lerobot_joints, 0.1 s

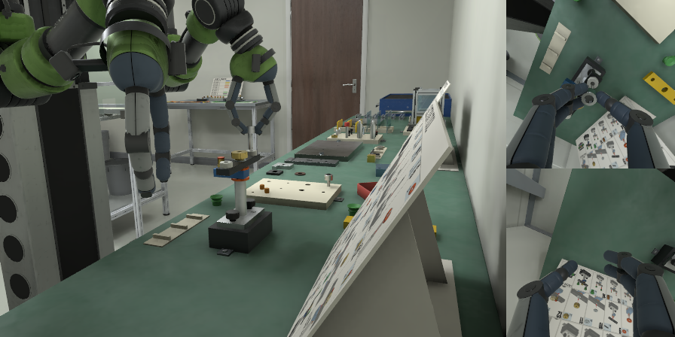R joints 11 -5 121 -29 -87 -137, 442 -348 212, 0 0 -100, -50 87 0, 38, tips 0 -28 145, 12 27 147, -12 27 147. L joints -37 -6 123 -30 -96 -121, 393 39 212, -3 -11 -99, 87 49 -8, 12, tips 0 15 145, 12 -12 147, -12 -14 146. Torso joints 816. Base. Camera 711 -693 313, -39 89 -23, 92 39 -3
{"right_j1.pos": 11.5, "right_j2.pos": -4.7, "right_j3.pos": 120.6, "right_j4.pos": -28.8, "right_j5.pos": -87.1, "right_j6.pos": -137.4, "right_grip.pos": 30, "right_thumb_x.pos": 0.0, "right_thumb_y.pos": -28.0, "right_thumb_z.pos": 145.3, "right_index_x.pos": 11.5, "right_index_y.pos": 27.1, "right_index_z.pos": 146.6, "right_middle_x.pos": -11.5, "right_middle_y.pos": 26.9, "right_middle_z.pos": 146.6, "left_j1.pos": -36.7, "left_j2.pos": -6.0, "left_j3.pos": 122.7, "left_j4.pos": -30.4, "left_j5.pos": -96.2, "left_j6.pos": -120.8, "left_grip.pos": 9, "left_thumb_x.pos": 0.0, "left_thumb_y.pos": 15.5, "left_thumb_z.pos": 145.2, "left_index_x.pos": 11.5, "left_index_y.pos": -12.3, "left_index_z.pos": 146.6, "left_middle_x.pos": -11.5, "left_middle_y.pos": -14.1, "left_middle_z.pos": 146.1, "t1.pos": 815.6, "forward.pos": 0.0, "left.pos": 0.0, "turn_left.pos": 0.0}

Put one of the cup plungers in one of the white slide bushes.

{"right_j1.pos": 11.5, "right_j2.pos": -4.7, "right_j3.pos": 120.6, "right_j4.pos": -28.8, "right_j5.pos": -87.1, "right_j6.pos": -137.4, "right_grip.pos": 30, "right_thumb_x.pos": 0.0, "right_thumb_y.pos": -28.2, "right_thumb_z.pos": 145.8, "right_index_x.pos": 11.5, "right_index_y.pos": 26.7, "right_index_z.pos": 146.3, "right_middle_x.pos": -11.5, "right_middle_y.pos": 26.8, "right_middle_z.pos": 146.6, "left_j1.pos": -36.4, "left_j2.pos": -5.4, "left_j3.pos": 121.9, "left_j4.pos": -30.4, "left_j5.pos": -96.6, "left_j6.pos": -121.4, "left_grip.pos": 0, "left_thumb_x.pos": 0.0, "left_thumb_y.pos": 5.9, "left_thumb_z.pos": 141.8, "left_index_x.pos": 11.5, "left_index_y.pos": -5.2, "left_index_z.pos": 144.2, "left_middle_x.pos": -11.5, "left_middle_y.pos": -3.1, "left_middle_z.pos": 142.0, "t1.pos": 815.6, "forward.pos": 0.0, "left.pos": -0.1, "turn_left.pos": 0.0}
